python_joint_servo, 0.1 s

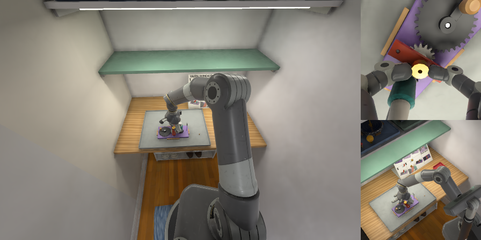R joints -16 41 23 96 -34 55 -11, 548 316 61, 0 0 -100, 72 69 0, 21, tips 0 -24 157, 30 113 167, 0 20 159, -30 117 163. Torso joints 779. Base. Camera 17 171 786, 65 12 -75, 18 -98 0
arm.servo_j([-0.281, 0.708, 0.395, 1.673, -0.601, 0.966, -0.198])
arm.gripper.move(0.021)
arm.move_thumb(0.000, -0.024, 0.157)
arm.move_index(0.030, 0.113, 0.167)
arm.move_middle(0.000, 0.020, 0.159)
arm.move_ring(-0.030, 0.117, 0.163)
torso.move(0.779)
base.move(0.000, 0.000, 0.000)

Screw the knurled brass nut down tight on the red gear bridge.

arm.servo_j([-0.352, 0.692, 0.299, 1.672, -0.512, 0.950, 0.174])
arm.gripper.move(0.005)
arm.move_thumb(0.000, -0.017, 0.155)
arm.move_index(0.030, 0.110, 0.169)
arm.move_middle(0.000, 0.013, 0.156)
arm.move_ring(-0.030, 0.109, 0.169)
